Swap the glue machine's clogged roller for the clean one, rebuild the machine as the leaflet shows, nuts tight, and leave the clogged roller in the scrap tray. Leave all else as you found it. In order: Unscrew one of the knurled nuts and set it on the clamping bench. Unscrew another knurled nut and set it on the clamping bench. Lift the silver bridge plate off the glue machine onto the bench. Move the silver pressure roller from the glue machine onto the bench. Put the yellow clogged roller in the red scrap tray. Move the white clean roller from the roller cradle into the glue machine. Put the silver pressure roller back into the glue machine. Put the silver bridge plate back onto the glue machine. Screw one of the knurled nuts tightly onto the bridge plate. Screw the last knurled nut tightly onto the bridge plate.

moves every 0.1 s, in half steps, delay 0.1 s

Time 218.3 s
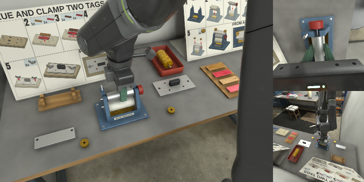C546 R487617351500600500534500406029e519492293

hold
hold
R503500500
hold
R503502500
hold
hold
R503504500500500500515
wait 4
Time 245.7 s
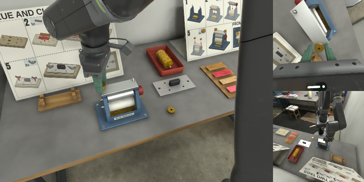C546 R472606351500600500507500400035e516491290

R503500500500396500500
R503500500500396500500
R503500500500396500500
R503500500502396501500
R503500500502396501500
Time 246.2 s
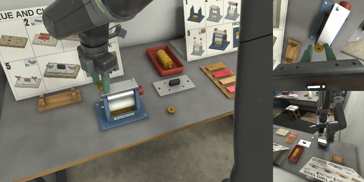C546 R472606351499600500587501450035e516491290

R503500500500396500500
R503500500500396500500
R503500500500404500500
R503500500502420501500
R503500500502446501500
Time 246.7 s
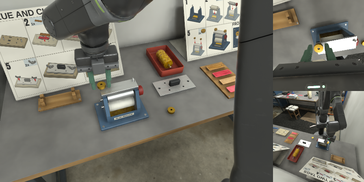C546 R472606351499600500593500536035e516491290

R503500500500476500500
hold
hold
R504500501500500500465
hold
R503500500
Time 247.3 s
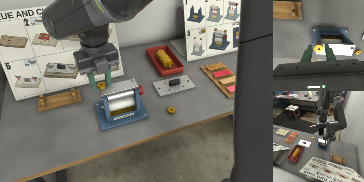C546 R472606351500600500589500546035e516491290

hold
hold
hold
hold
hold
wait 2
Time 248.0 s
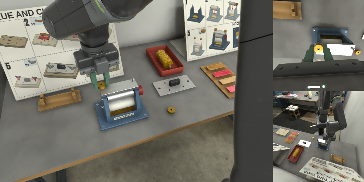C546 R472606351500600500589500546025e516491290

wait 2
R503502500500514500500
R504502498500530500500
R504502498500546500500
R504502498500562500500
R504502498500580500500
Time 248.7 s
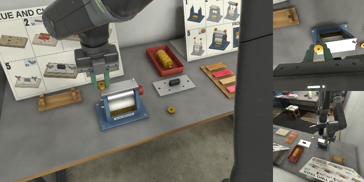C546 R472606351500600500599500515025e516491290

R503502500500596500500
R503502500500604500500
R501502498500604500500
R501502498499604502500
R501502498499604502500
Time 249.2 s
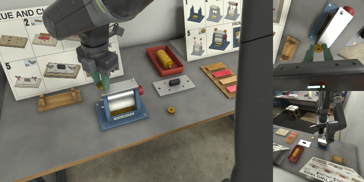C546 R472606351500600500570500429025e516491290

R500502500500604500500
R500502500500604500500
R500502500500604500500
R502502501499604502500
R502502501500604503500
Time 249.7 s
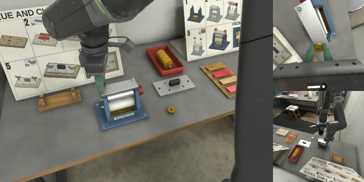C546 R472606351500600500481500402024e516491290

R502500501500604500500
R502500501500604500500
R502500501502604501500
R502500501502604501500
R502500501502606501500
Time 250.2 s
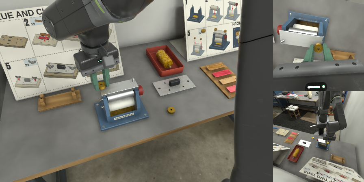C546 R472606351500600500408500461024e516491290

R502500501502606501500
R503500503500604500500
R503500503500604500500
R503500503502604501500
R503500503502604501500
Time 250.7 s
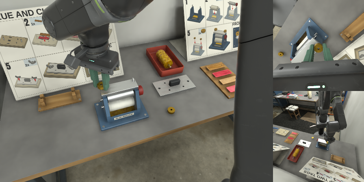C546 R472606351500600499416500555024e516491290

R503500503500604500500
R503500503500604500500
R503500503500604500500
R503500503500604500500
R503500503500602500500
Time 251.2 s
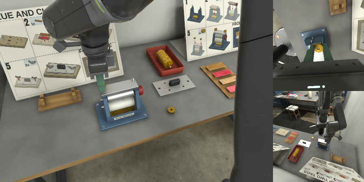C546 R472607351499600500498500600024e516491290

R504500501500588500500
R504500501500568500500
R504500501500540500500
hold
hold
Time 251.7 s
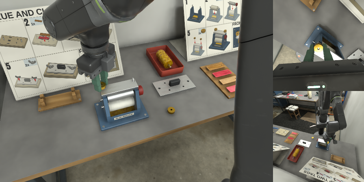C546 R472607351499600500548500588024e516491290

hold
R504500501500500500515
R504500501500500500511
R504500501500498500500
hold
hold
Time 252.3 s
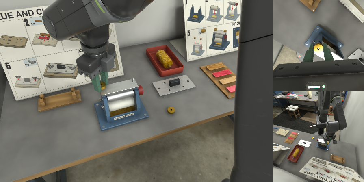C546 R472607351499600500548500588035e516491290

R503500500
R501500498500492500500
R501500498500480500500
R503500500500464500500
R503500500500446500500
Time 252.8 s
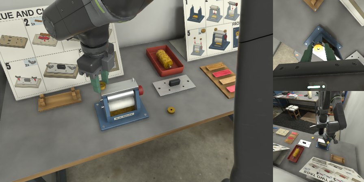C546 R472606351500600500535500594035e516491290

R503500500500428500500
R503500500500410500500
R503500500500400500500
R503500500500396500500
R503500500500396500500
